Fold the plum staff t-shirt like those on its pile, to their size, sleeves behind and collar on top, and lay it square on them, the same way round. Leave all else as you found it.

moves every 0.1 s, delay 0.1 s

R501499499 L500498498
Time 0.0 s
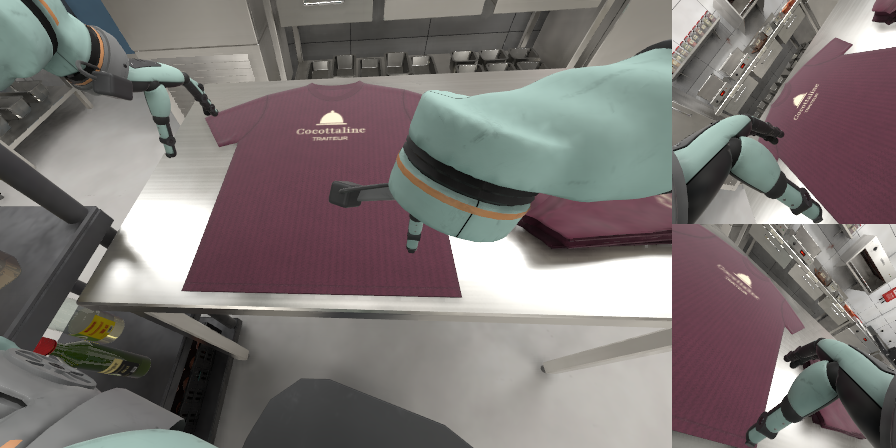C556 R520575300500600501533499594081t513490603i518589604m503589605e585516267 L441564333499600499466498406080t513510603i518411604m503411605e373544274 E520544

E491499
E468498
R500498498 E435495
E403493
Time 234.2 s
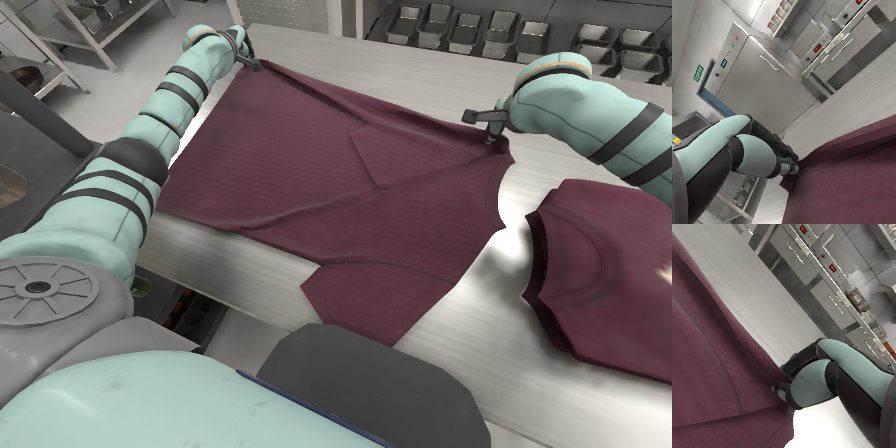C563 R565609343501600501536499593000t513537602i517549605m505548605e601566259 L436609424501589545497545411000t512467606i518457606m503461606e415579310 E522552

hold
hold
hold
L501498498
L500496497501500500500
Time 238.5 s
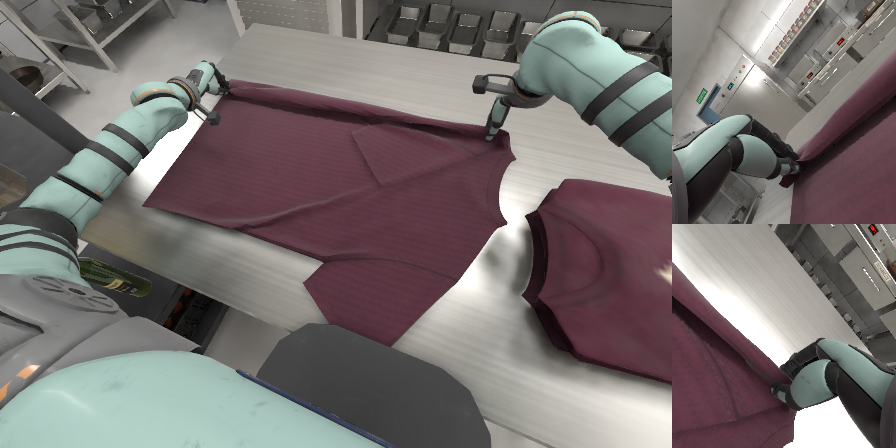C563 R567611347491597476536525590002t513535603i517550605m504550605e592563267 L424610395511584554482555418000t513467605i519456606m504458605e385582283 E522552

R504496507t500493501i500503500m500503500 L496494496t500503500m499495500
R504494507501500500500t500492500i500507500m500507500 L495494493t500509499i499490499m500492500
R504492507503500499500t500499500i500502500m500502500 L494494490499500500500t500503500i500496500m500498500
R503488505505500498500t500494500i500507500m500507500 L493491488496500501500t500507500i500493500m500494500
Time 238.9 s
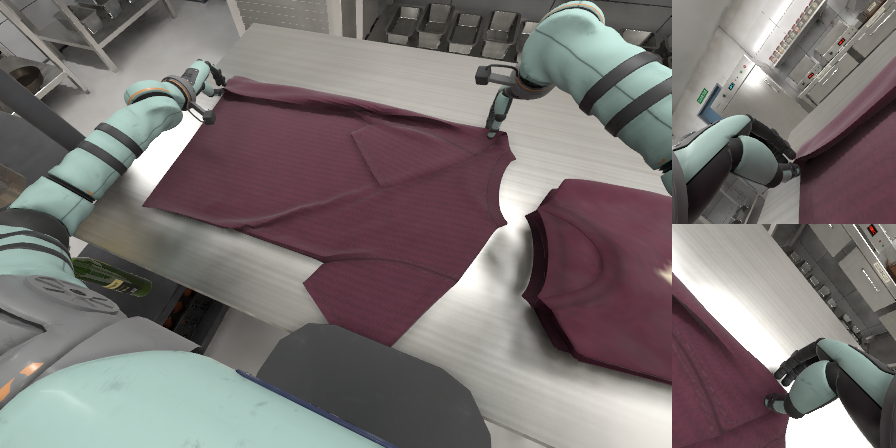C563 R569609351491597477536525590021t512522605i518555605m504556605e589561269 L422608393511584554482555418008t512470604i517450605m503450605e383580282 E522552

R501483502506500498500t500498500i500502500m500502500 L493486487493500501500t500504501i500497501m500496500e487469500
R498478496509500497500t500493500i500507500m500507500 L494481485491500502500t500509500i500492500m500491500
R494473489512500496500t500498500i500502500m500502500e520491490 L494476482489500502500t500512500i500488500m500488500
R487470480513500495500t500493500i500507500m500507500 L495472480488500502500t500512500i500489500m500488500
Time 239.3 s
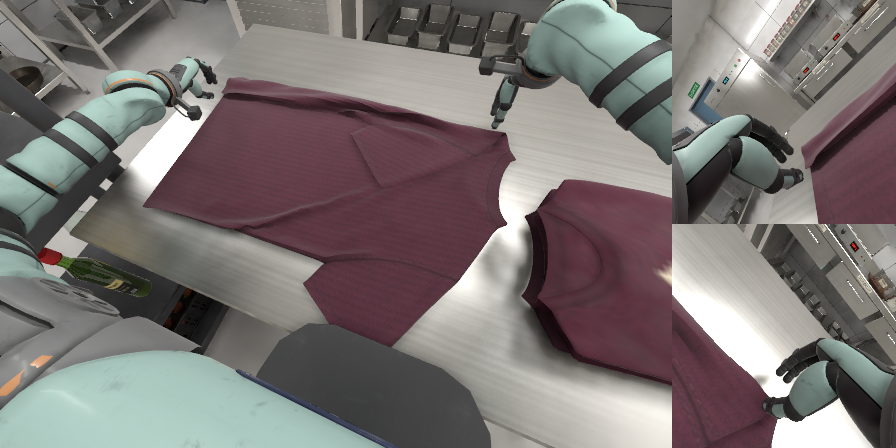C563 R569603353494599487536515592031t512518604i518561605m503561605e593559268 L419604388510588546481547414021t512477605i517444605m503444605e377569280 E522552

R480470474512500495500t500498500i500502500m500502500 L496470480489500503500
R476473470512500495500t501494500i500506500m500506500 L496472480490500502500
R474479468511500495500 L497475481490500502500
R474485468509500497500 L499480485492500502500
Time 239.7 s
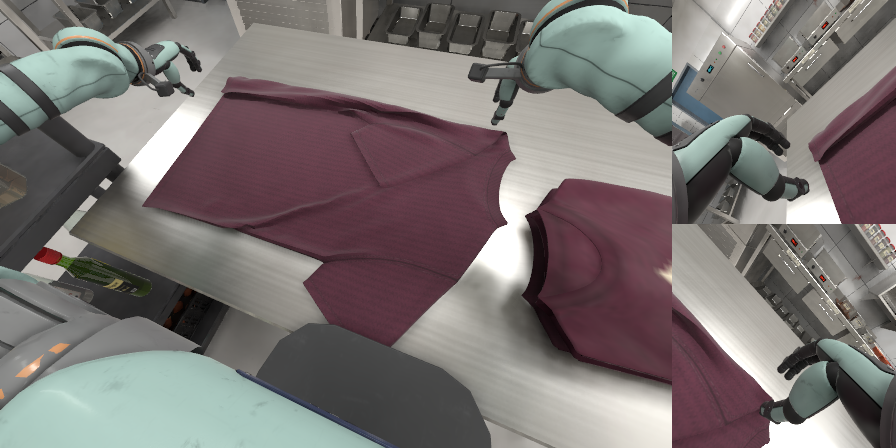C563 R561591344503600507537493593041t512513604i518566605m503567605e601555262 L416592379506595531480532407043t512489605i518433605m503432605e374544279 E522552

R477489471506500498500t500498500 L501486489495500501500
R487494483503500499500 L501492494497501500500
hold
hold
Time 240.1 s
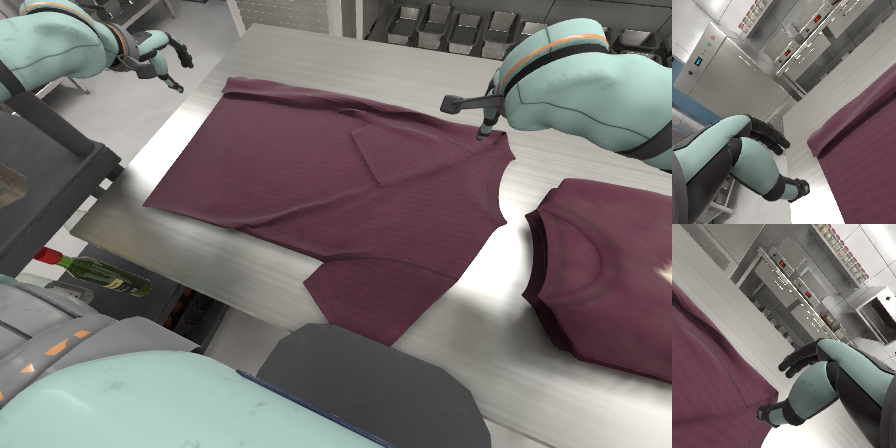C563 R552586333506598518536481591048t513509605i518569605m503570605e603554261 L416587375505597523479523405044t512489605i518433605m503432605e374536277 E522552

hold
hold
hold
L500497496
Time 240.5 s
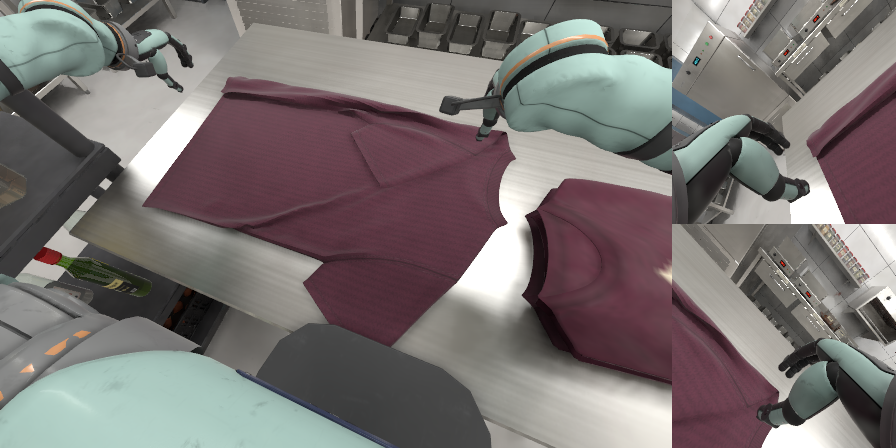C563 R552586333506598517536482591048t513509605i518569605m503570605e603554261 L416587375505597522479523405044t512489605i518433605m503432605e374536277 E522552

hold
hold
hold
B497500500
B488500500
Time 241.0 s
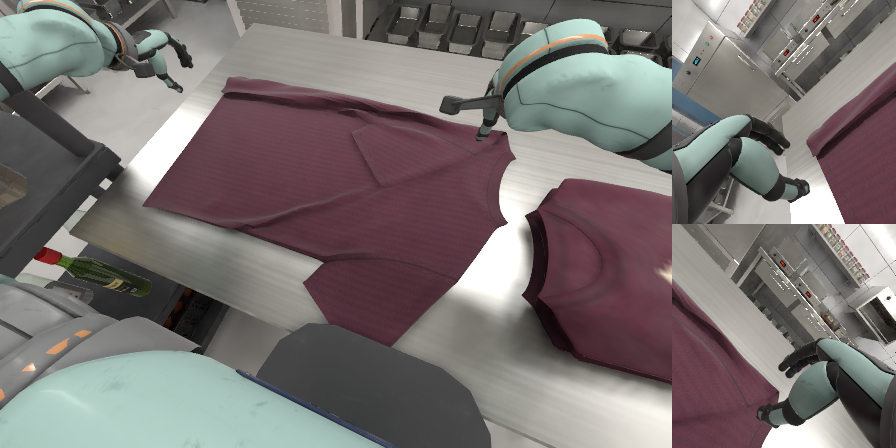C563 R552586333506598517536482591048t513509605i518569605m503570605e603554261 L416587374505597522479523405044t512489605i518433605m503432605e374537277 E522552

L499497496 B475500500
B462501500
B452501500
B444501500
